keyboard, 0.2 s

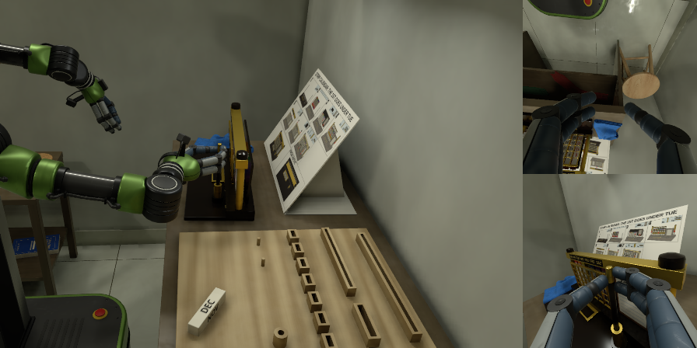R -72 470 956, 64 0 77, 77 4 -64, 5, tips 0 -11 145, 12 11 147, -12 12 146. L -403 541 1250, 47 88 6, -13 1 99, 39, tips 0 29 145, 12 -28 146, -12 -28 147. Base. Camera 1423, 4 48 88, 100 -7 0

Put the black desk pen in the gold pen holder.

R> f6 x5
